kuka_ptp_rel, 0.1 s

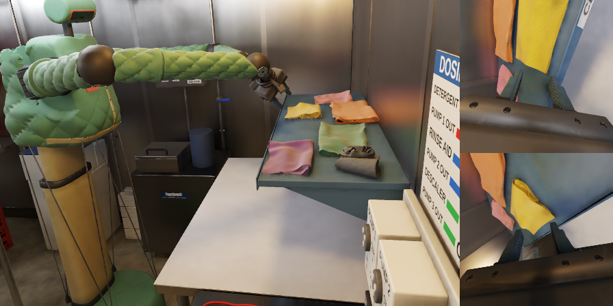R joints 101 32 -105 80 -57 39 -110, 996 -36 1339, 31 66 -69, -46 -52 -71, 50. L joints 90 40 -90 102 43 -71 -17, 950 141 1322, 75 3 -66, -66 -3 -75, 48. Torso joints 918. Base. Camera 1226 -1417 1646, -30 89 -34, 95 29 -8

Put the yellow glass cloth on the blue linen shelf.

L: PTP_REL {A1 0.23, A2 0.10, A3 0.24, A4 0.25, A5 0.24, A6 -0.30, A7 -0.05}
